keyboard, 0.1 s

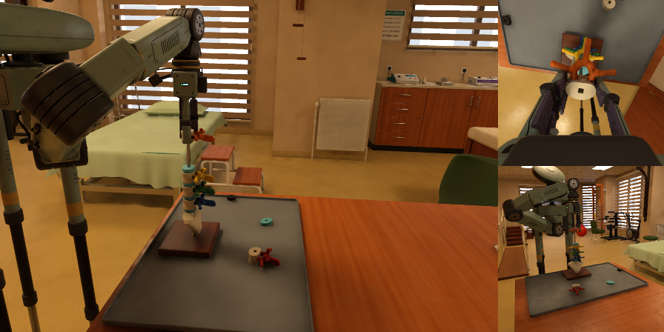R -143 199 834, 0 100 0, 7 0 -100, 42. Base. Camera 501, 1 32 95, 100 -2 0

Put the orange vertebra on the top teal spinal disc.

> f3 x10
